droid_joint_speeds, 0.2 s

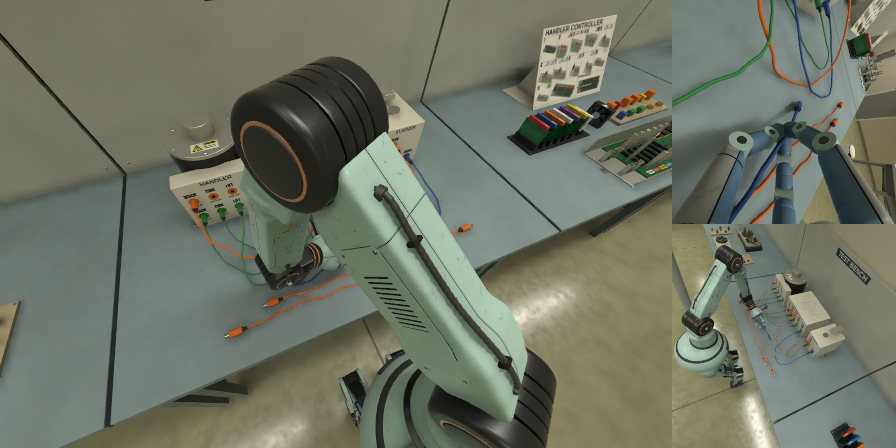R joints -32 35 128 108 -62 50, 361 6 53, 26 -78 -57, -73 -55 41, 0, tips 0 -7 147, 7 2 148, -9 6 149. Torso joints 280. Base. Head -22 55. Camera 39 183 670, 53 -21 -82, -38 -93 0

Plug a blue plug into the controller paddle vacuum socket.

[-0.01, 0.16, -0.15, 0.13, 0.04, 0.02, 1.00, 0.000, 0.000, 0.000, 0.000, 0.000, 0.000, 0.000, 0.000, 0.000, 0.000, 0.000, 0.000, 0.00, 0.00, 0.00]
